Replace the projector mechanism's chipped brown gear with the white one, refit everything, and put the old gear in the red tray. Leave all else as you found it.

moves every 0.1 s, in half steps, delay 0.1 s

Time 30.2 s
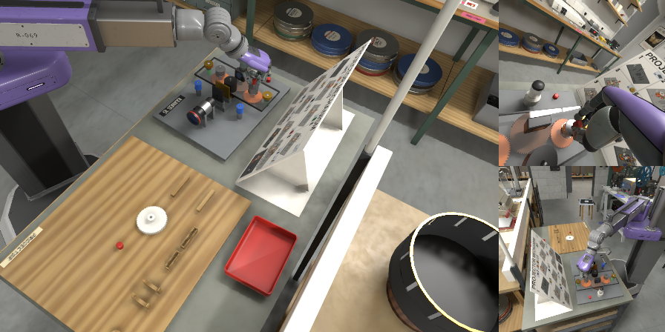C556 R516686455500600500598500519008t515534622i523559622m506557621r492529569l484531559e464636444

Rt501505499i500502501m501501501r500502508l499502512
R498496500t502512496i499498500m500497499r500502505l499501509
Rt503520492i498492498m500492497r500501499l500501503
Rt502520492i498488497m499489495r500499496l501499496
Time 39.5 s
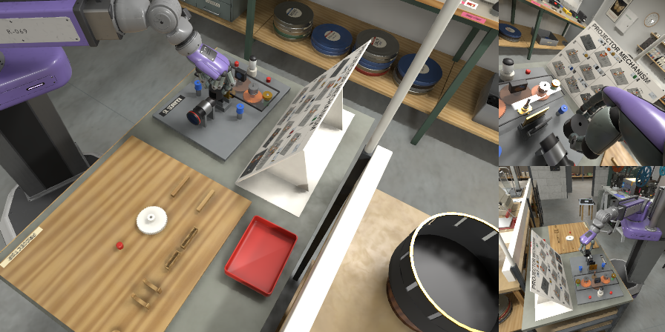C556 R488672428500600500598500480034t515522622i523571623m506571623r492528564l483531556e436624433

R464498378
R460498377
R458498377
R460498379
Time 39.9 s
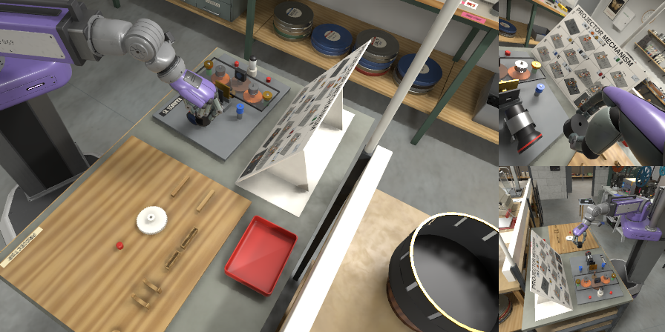C556 R481672405500600500598500480034t515522622i523571623m506571623r492528564l483531556e429624414

R465498380
R465500384498498500500
R461504387
R461502385
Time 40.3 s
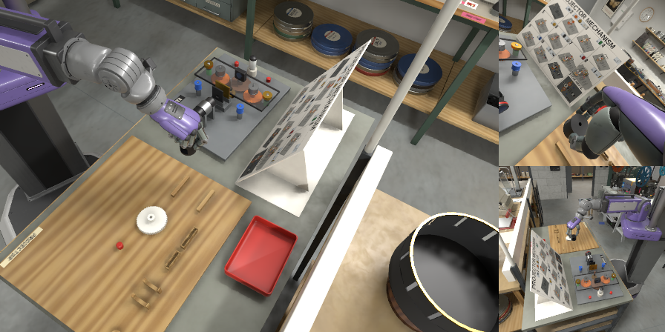C556 R474672382500600500598500481034t515522622i523571623m506571623r492528564l483531556e423624396

R463498381
R465496382
R461500385
R461508391500500500500
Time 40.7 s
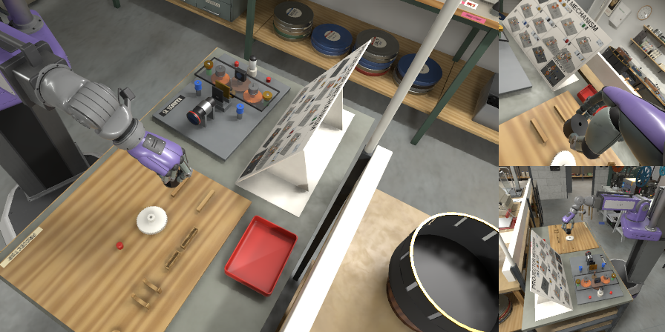C556 R467672359500600500598500481034t515522622i523571623m506571623r492528564l483531556e418624377

R462516397
R467530406
R467542412
R472554428498500500500
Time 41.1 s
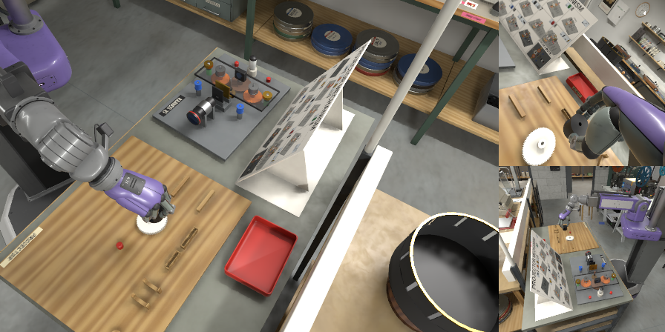C556 R460677339500600501598500481034t515523622i523571623m506571623r492528564l483531556e413627359

R475562442
R483570459
R488574471
R493564485
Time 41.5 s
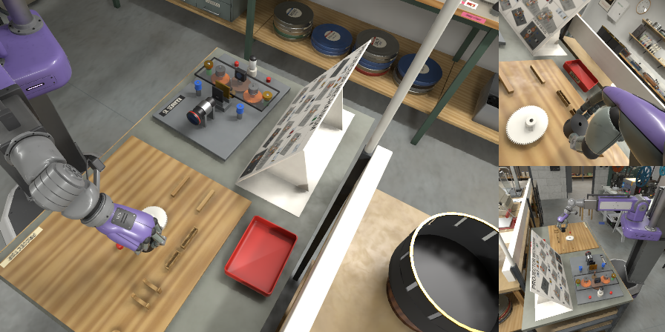C556 R456690329500600500598500481034t515523622i523571623m506571623r492528564l483531556e410637349

R495550492t500509498i500496499m500495498
R498528498t500503500i500499500m500498500r500500499
R498512500t500499500i500501500m500501500r500500499
Rr499500500
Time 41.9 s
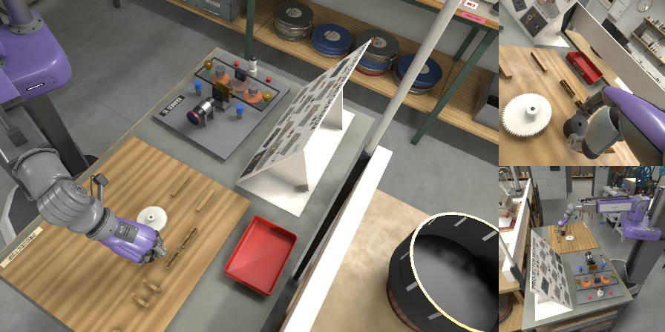C556 R455699327500600500598500481035t515522622i524572623m506572623r492528564l483531556e410646347

Ri500501500m500501500r499500500
R498498500t500499500i500501500m500501500r500500499
Rt500497500i500503500m500503500r500500501l500500501
Rt500494500i500507500m500507500r500500503l500499504
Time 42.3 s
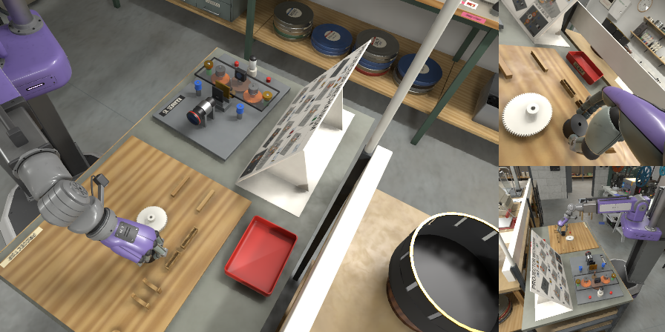C556 R455699327500600500598500481038t515520622i524573623m506573623r492528564l483531556e410646347

Rt500494500i500507500m500507500r500501506l500500508
Rl500500506
Rr500502508l500501508
R498486502500498500500i500501500r500502506l500501505
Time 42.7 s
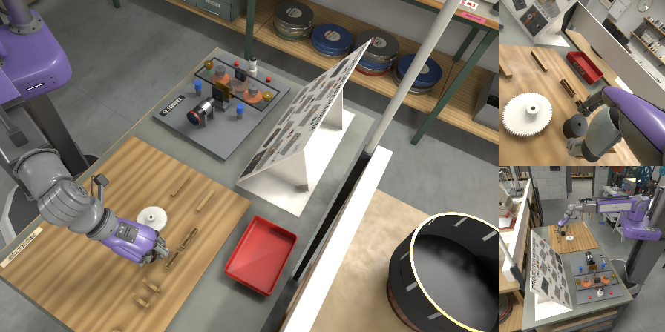C556 R455699327500600500598500481051t515514622i524580623m506581623r492529571l482531563e410646347

R502464506500496500500r500502506l500502504
R508438519500494500500l500501502
R515416541500492500500l500500504
R521414567500492500500t500503500i500496500m501496500l500500503
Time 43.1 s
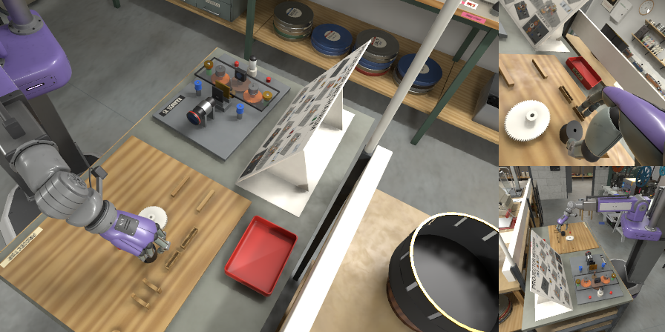C556 R456691329500600500599500484052t515514622i524581623m506581623r492531578l482532568e411641348

R527430588500490500500i500498500m500498500
R530454606502490500500t501508499i500496500m500496499r500499498l501500499
R531474614502492500500t500501500i500498500m500498500r499500500l500500501
R531488618502492500500t500499500i500499500m500499500l500500501
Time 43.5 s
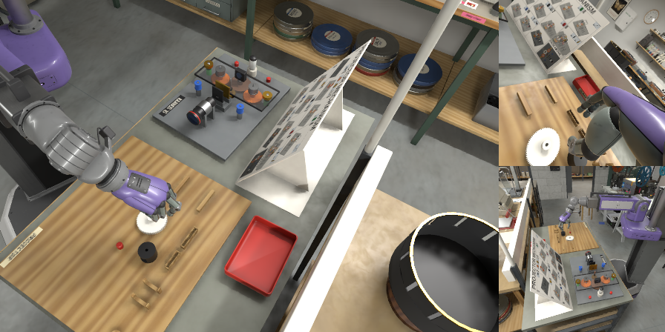C556 R462679347499600500600501490043t515519622i524577623m506577623r492531578l482532569e415630360

R533494620500492498500t500504500i500496500m500496500r500500498l500500499
R534498622502492498500t500501500i500499500m500499500r500500499l500500501
R533502618502494500500t500503500i500498500m500498500l501500500
R531502618502494500500t500498500i500502500m500502500r500500501l501500501
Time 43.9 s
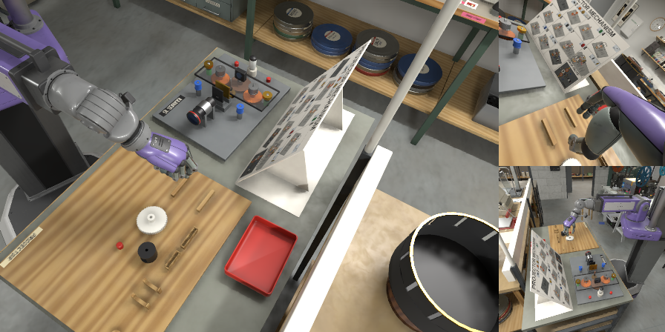C556 R469678370500600499600500495040t515520622i524575623m506575623r491531577l481532570e419629379

R530502622502492500500
R526500624502492498500
R523502621502492498500
R521500619502492498500
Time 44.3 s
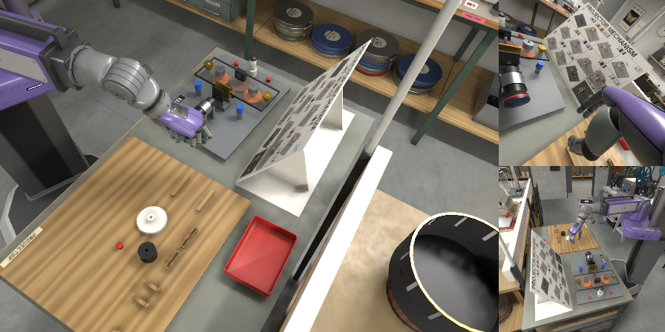C556 R476679394500600500600500499043t515519622i524576623m506577623r491531579l482532570e424630397

R519498617500492500500
R517496617500492500500
R517496619502492500500
R517498619502492500500
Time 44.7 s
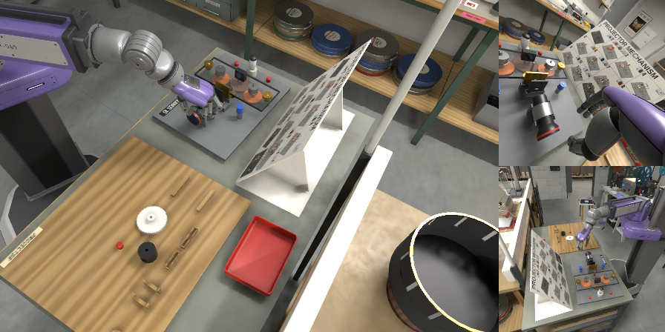C556 R480679417500600499600501505043t515518622i524576623m506577623r491531579l482532570e427630415

R517500617502492500500
R517502619502492500500
R519498621502492498500
R520496625502492498500
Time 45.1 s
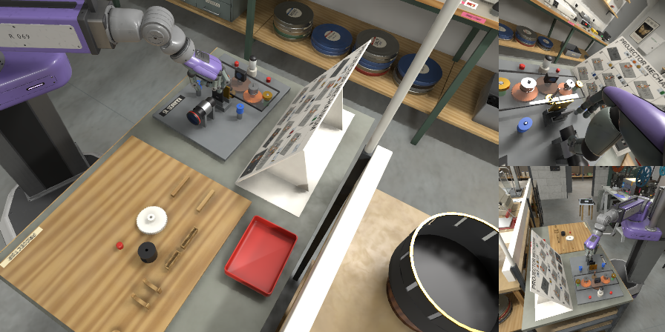C556 R484679441499600499600501510043t515518622i524576623m506577623r491531579l482532570e431630432

R518494623502492500500
R515502615502492500500
R514516603502492500500
R510528581502492500500
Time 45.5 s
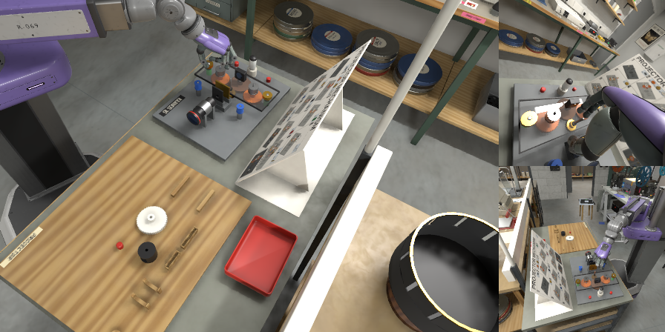C556 R488679464500600499599501515043t515518622i524576623m506577623r491531579l482532570e436630450

R506532550502494500500
R502526520
R500514504502498498500
hold
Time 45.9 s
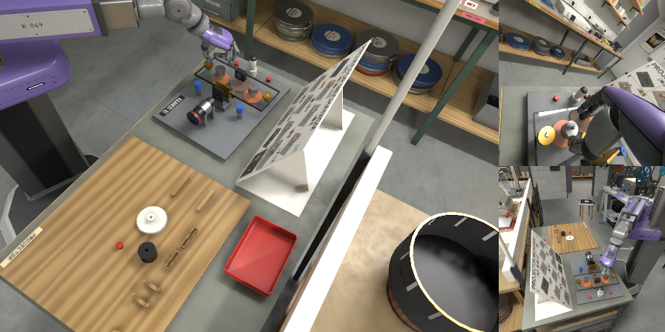C556 R489685474500600500598500518043t515518622i524576623m506577623r491531579l482532570e438634459

R500500496
hold
R498500498
hold
hold
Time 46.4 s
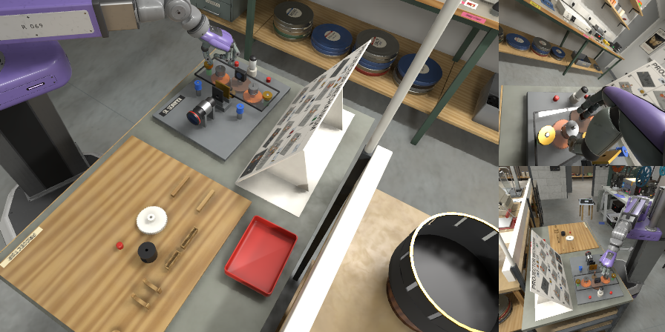C556 R489686474500600500598500519043t515518622i524576623m506577623r491531579l482532570e438635458

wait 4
R500498496
hold
hold
hold
R498514500
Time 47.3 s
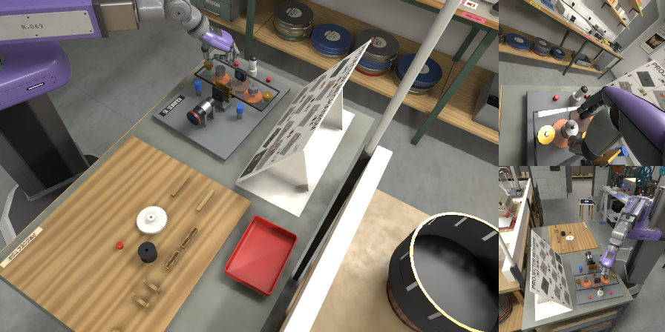C556 R490686473500600500598500519043t515518622i524576623m506577623r491531579l482532570e438635458

R500530498t500502500i500499500m500499500
R500540498t500505500i500495500m500495500
R500538498t500509500i500492500m500492500
R500524498t500504500i500495500m500495500
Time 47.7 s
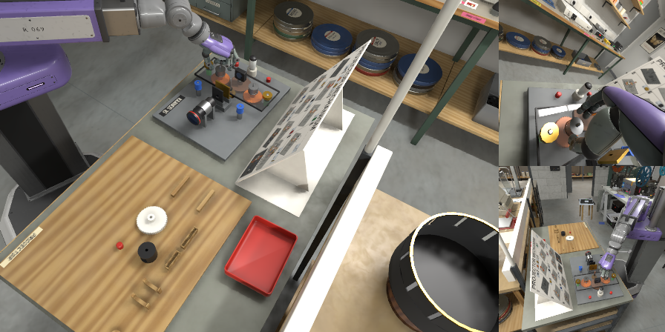C556 R490691473500600500598500519037t515522622i524573623m506574623r491531579l482532570e438639458

Rt500503500i500495500m500495500
Rt500499500i500498500m500499500
R498498500t500504499m500499500r500500498
Rt501509497i499497499m500497498r500499496l501500497
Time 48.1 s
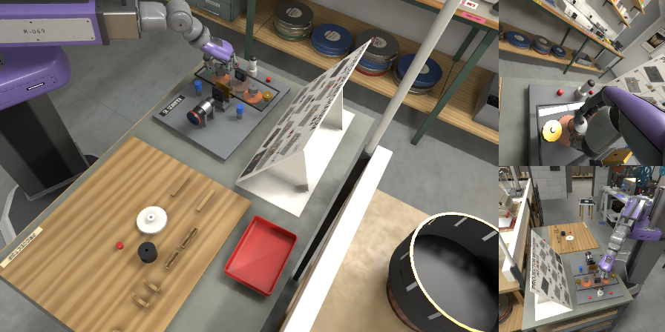C556 R490694473500600500598500519029t515525622i524568623m506569623r491531579l482532570e439642458

Rt501516496i499492499m500492498l502499496
R500490498t501512497i499494499m500494498r500499496l502499496
R500478498r500499496l502499496
R498462498t501512497r500499496l501499496
R498452498t501514496i499494499m500494498r500499496l501499496
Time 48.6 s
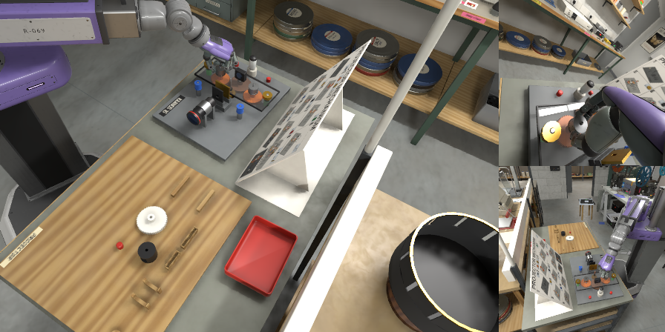C556 R490692473500600500598500519025t515527622i523566623m506567622r491530574l483531565e438640458

R498452498r500499496l501500497
R498460496t501514496i499492498m500493498r500499496l501500497
R498476496r500499496
R498488498
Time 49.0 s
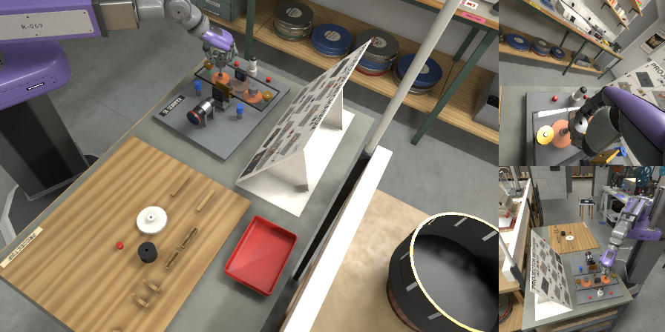C556 R490684473500600500598500519025t515527621i523567623m506567622r492529570l484530560e438634458

Rr500500496l500501499
hold
hold
R500482494r500500497l500501499
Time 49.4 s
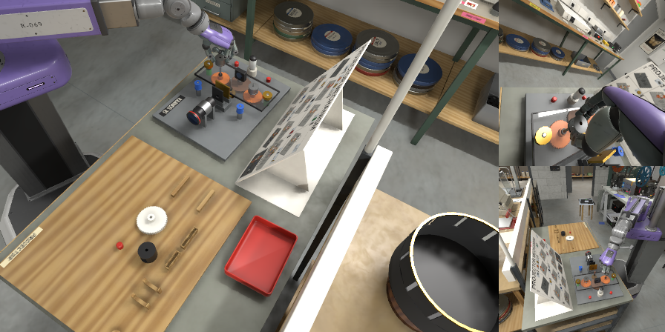C556 R490683473500600500598500519025t515527622i523566623m506567622r492529566l483531558e438633458

R501464484
R507448457500502500500
R512448427500504500500
R518460402500506500500
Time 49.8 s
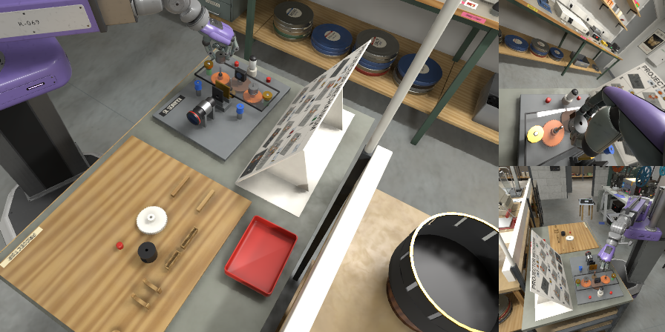C556 R490676468500600500598500518025t515527622i523566623m506567622r492529565l483531556e438628455

R522478394
R522494394498504500500
R520506396498504500500
R516518402500504500500
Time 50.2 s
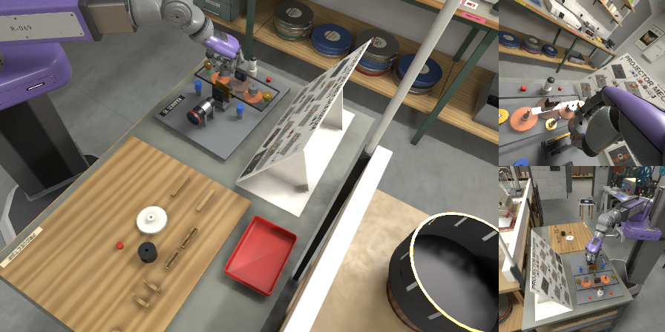C556 R495672448500600500599500515025t515527622i523566623m506567622r492529565l483531556e442624440

R515530409500504500500
R514540417
R512548427498504500500
R509560441
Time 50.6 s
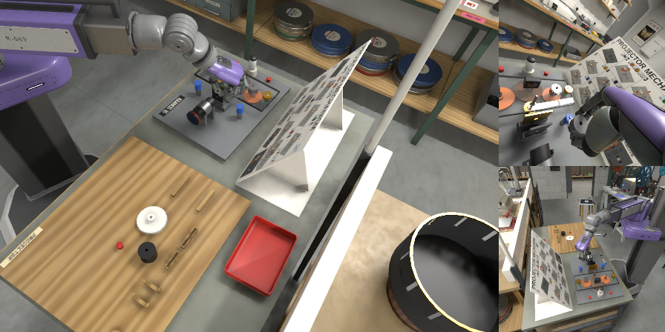C556 R498679430500600500599500513025t515527622i523566623m506567622r492529565l483531556e445628426

R507568455
R502572470500502498500
R499570482
R499556492
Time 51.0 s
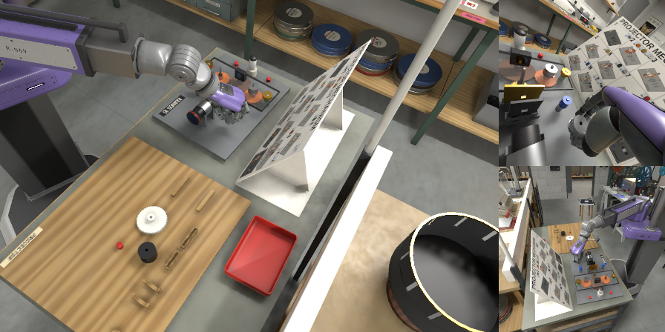C556 R499694422500600500599500511025t515527622i523566623m506567622r492529565l483531556e447642418

R500542496t501511497i500495499m500494498
R500522498t500504499i500498500m500498500
R496510498t500499500i500501500m500501500r500500501
Rr500500501
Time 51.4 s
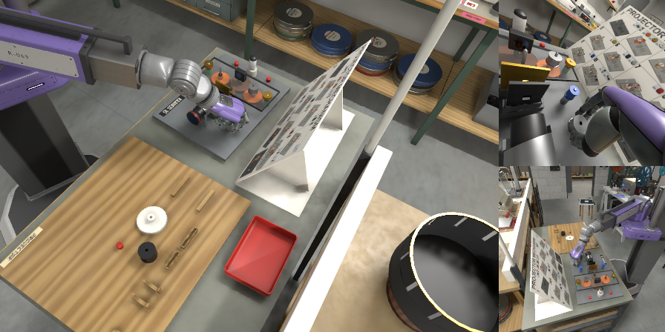C556 R499700421500600500599500511026t515527622i524567623m507568623r492529565l483531556e447647418

Rt500499500i499501500m500501500r500500499
Rm500501500r500500499
Rt500497500i500503500m500503500
Rt500494500i500507500m500507500r500500503l500499504
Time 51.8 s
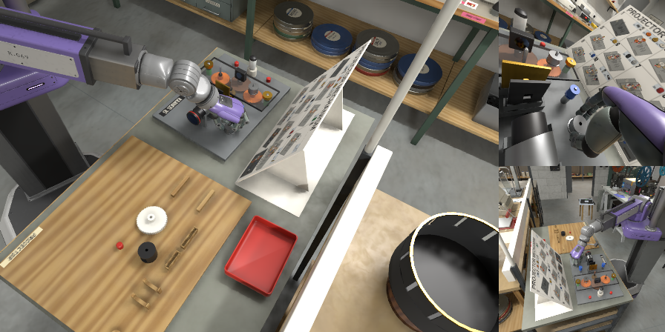C556 R499700421500600500599500511029t515525622i523569623m506570623r492529565l483531556e447647418

Rt500494500r500501505l499500504
Ri500505500r500501505l499500506
Rl500501509
R500488500r499502507l500501509
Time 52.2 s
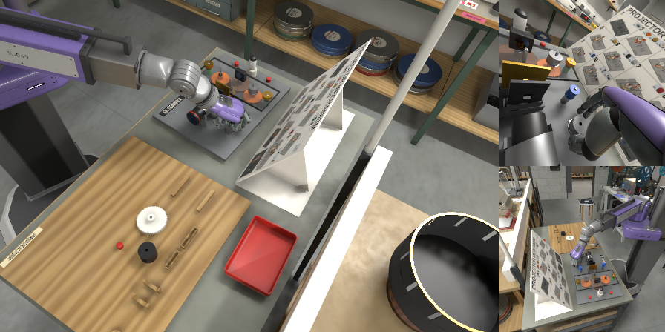C556 R499700421500600500599500511042t515519622i523576623m507576623r492529570l482531562e447647418

R500470500r499501503l500500505
R502442504r499501503l500501504
R505412512500498500500r500501502
R512400529
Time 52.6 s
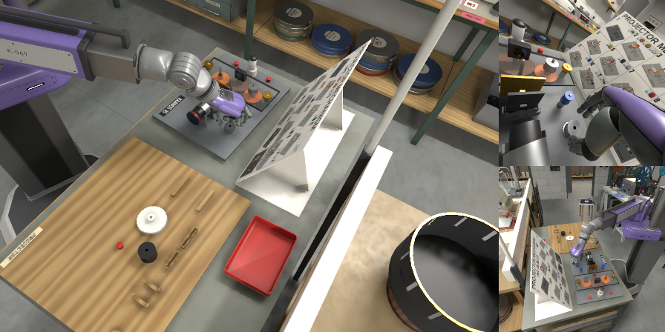C556 R500693422500600500599500511043t515519622i523576623m507576623r491531576l482532569e447643418

R520402549500496500500r500500501
R528426570500496500500
R535456584500494500500
R542480595500494500500
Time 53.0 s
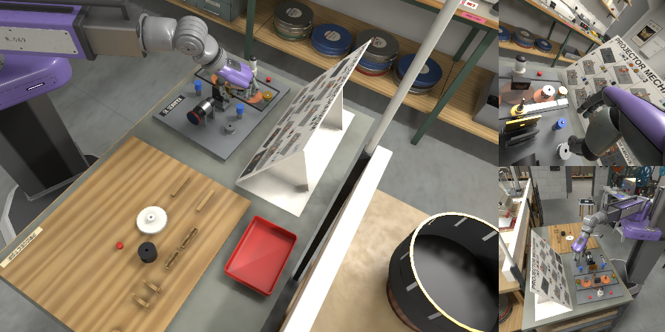C556 R504676432500600500599500514043t515519622i523576623m507576623r491531578l482532570e451628424

R544498597502494500500
R541516589502494500500
R534538574
R524548550
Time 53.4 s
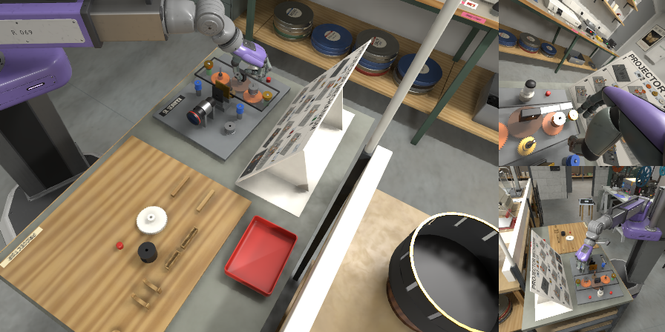C556 R513677450499600500598501518043t515519622i523576623m507576623r491531578l482532570e460627439

R514542525500498498500
R505530508
R500514500
R498506500
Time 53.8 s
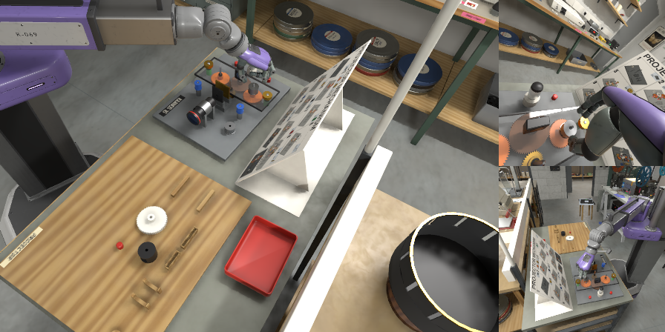C556 R516685455500600499598500519043t515519622i523576623m507576623r491531578l482532570e464634444

hold
hold
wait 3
R500512500
R502528500t500501500i500499500m500498500
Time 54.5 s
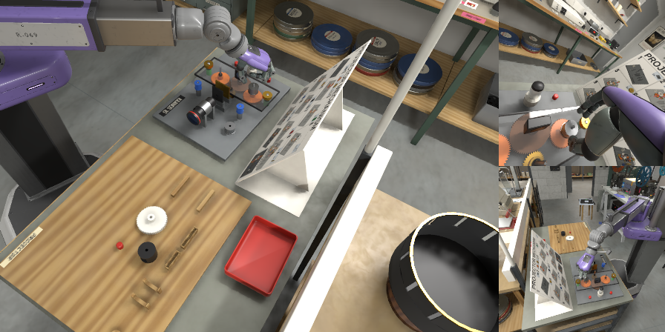C556 R516686455500600500598500519043t515519622i523576623m507576623r491531578l482532570e464635444

R500538500t500505500i500495500m500495500
R496534500t500508500i500492500m500495500
R494520502t500504500i500495500m500495500
R496506500t500504500i500495500m500495500
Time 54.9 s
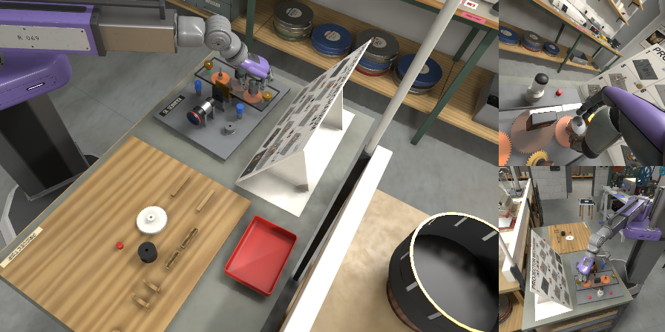C556 R516693456500600500598500519032t515524622i523570623m506571623r491531578l482532570e464641444

Rt500503500i500496500m500495500
Rt500504500m500497500
Rt500502499i500499499
Rt501508497i500497499m500496498r500499497l501500499
R500490500t501513496i499494499m499493497r500499496l502499496
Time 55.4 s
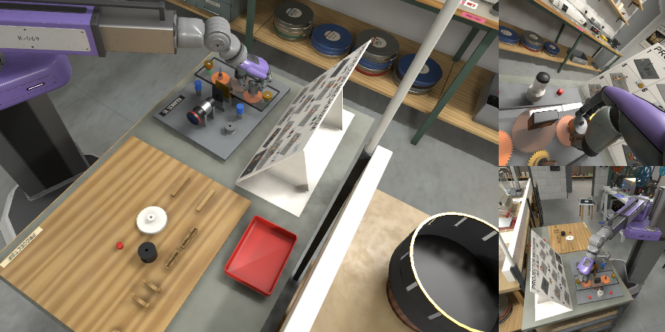C556 R516693456500600500598500519027t515526622i523567623m507568623r491531578l482532570e464641445

R500480500t501514496m499493497r500499496
R498464498i499493499m500492498r500499496l502499496
R498452498t501514496r500499496l501499496
R498452498r500499496l501499496
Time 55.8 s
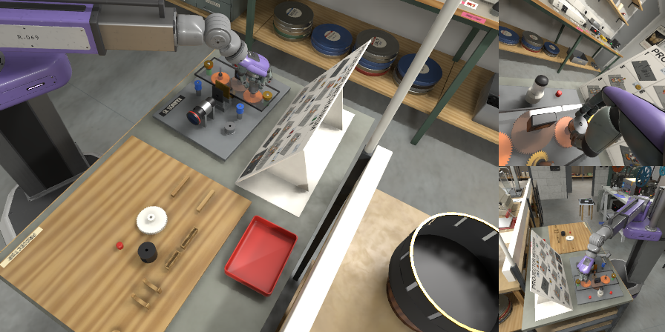C556 R516690456500600500598500519024t516527621i523566623m506567623r492530574l483531566e464639445

R500460498r500499496l501500496
R500474498m499492497r500499496l501500497
Rr500499496l501500497
R498496500t500514496r500499496l500500498
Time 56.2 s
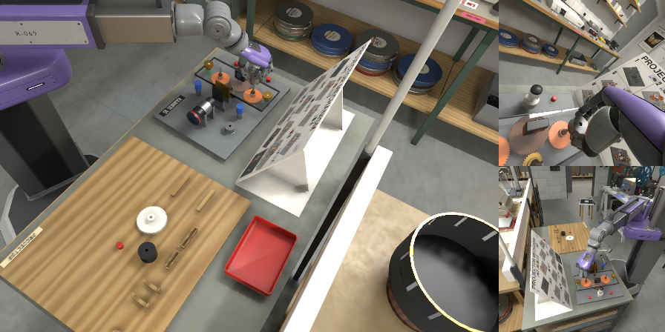C556 R516682455500600499598500519024t516527621i523566623m506567623r492529570l484530560e464632444

hold
Rr500500496l500501499
hold
R498496496
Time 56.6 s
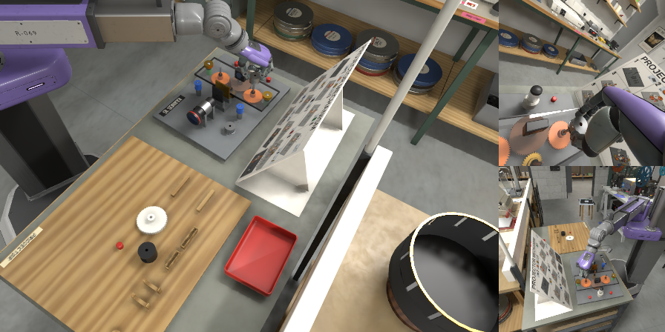C556 R516682456500600500598500519024t515527621i523565623m506567623r492528566l483531557e464632444

R495488486
R488480471
R475482442
R463492417
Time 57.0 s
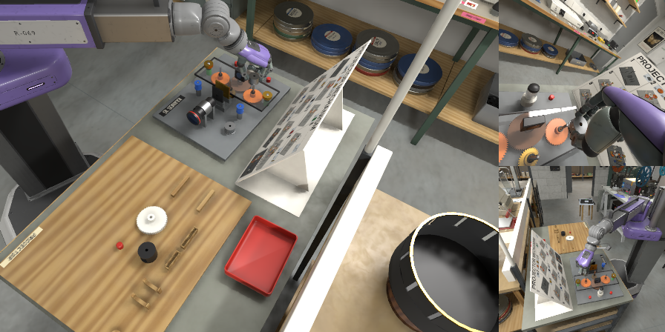C556 R515680452500600500598500519024t515527621i523565623m506567623r492528565l483531557e463631442

R460498399
R464500395
R466504396
R464512400
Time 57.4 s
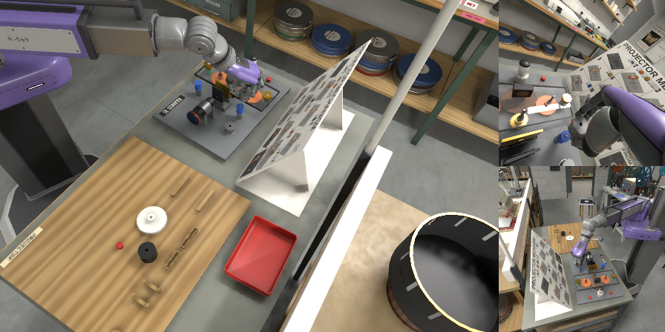C556 R507680433500600500598500519024t515527621i523565623m506567623r492528565l483531557e456630428

R465520408
R469526414
R472532422
R475542432
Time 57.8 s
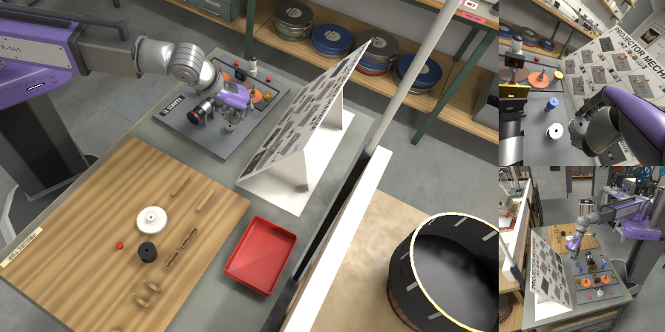C556 R501684415500600500598500519024t515527621i523565623m506567623r492528565l483531557e450634412

R482554449
R489558465
R493552483
R493538492t501510497i499495499m500494498
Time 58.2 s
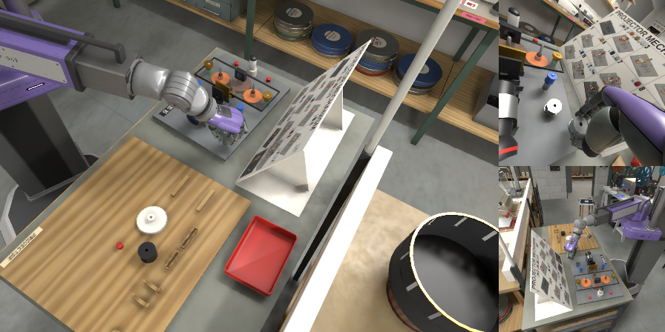C556 R498695406500600500598500519024t515527621i523565623m506567623r492528565l483531557e447642404

R496522498t500504499i500498499m500498499r500500499
R496512500t500499500i500501500m500501500r500499500
Rr499500500
Rt500499500i500501500m500501500r500501500
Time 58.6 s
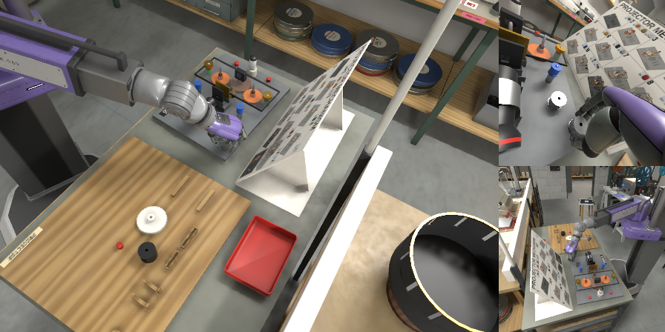C556 R498700406500600500598500519027t515525622i523566623m506568623r492528565l483531557e447647403

Ri500501500m500501500r500501500
Rt500497500i500503500m500503500r500500499
Rt500494500i500508500m500507500r500500503l500500503
Rt500494500i500508500m500507500r499501505l500499505
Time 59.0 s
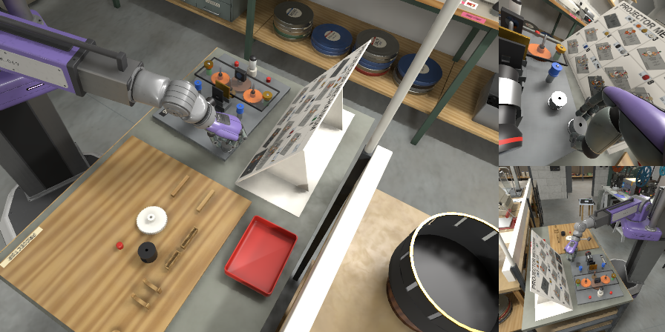C556 R498700406500600500598500519031t515524622i523569623m506571623r492528566l483531557e446647403

Ri500506500r500501506l499501509
Rl500500505
R498486502500504500500r500501503l500501503
R496464504500510500500r499501503l500501502
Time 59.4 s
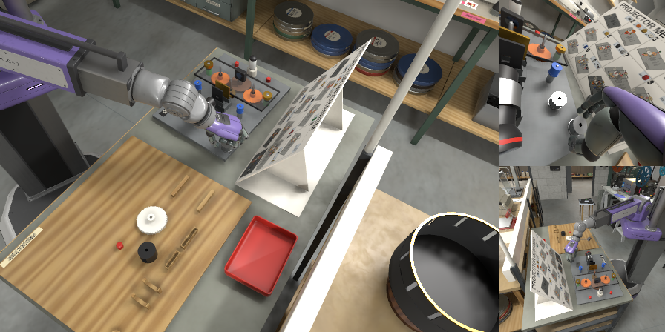C556 R498700406500600500598500519043t515519622i523576623m506577623r492529572l482531565e446647403

R493440517500520500500r499501503l500501502
R489424537500532500500r500501503l500501502
R482426558500540500500r500501503l500501502
R480438572500542500500l500501504
